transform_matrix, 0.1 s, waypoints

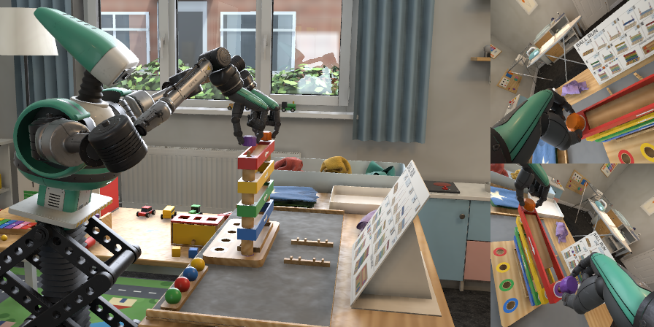R 526 -95 335, 0 0 -100, 82 57 0, 18, tips 15 24 124, 15 68 125, 7 45 63, -10 43 56, -22 42 51. L 536 184 311, 0 0 -100, -100 -9 0, 19, tips 14 -23 124, 15 -69 126, 7 -45 70, -10 -42 62, -22 -41 56. Base. Camera 731 -1541 549, -14 97 -19, 99 15 1
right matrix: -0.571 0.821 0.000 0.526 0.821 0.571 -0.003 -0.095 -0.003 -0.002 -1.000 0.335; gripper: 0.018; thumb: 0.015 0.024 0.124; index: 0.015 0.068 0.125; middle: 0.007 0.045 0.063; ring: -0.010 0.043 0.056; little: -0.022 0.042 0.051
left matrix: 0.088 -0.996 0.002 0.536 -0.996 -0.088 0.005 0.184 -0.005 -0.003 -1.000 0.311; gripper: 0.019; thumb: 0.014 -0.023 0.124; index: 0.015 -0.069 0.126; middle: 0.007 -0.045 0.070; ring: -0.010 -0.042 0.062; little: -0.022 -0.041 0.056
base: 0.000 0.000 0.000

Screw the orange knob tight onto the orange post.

right matrix: -0.571 0.821 0.000 0.526 0.821 0.571 -0.003 -0.095 -0.003 -0.002 -1.000 0.336; gripper: 0.003; thumb: 0.015 0.032 0.122; index: 0.016 0.059 0.123
left matrix: 0.088 -0.996 0.002 0.536 -0.996 -0.088 0.005 0.184 -0.005 -0.002 -1.000 0.311; gripper: 0.004; thumb: 0.011 -0.038 0.121; index: 0.019 -0.054 0.121; middle: 0.007 -0.045 0.068; little: -0.021 -0.041 0.055
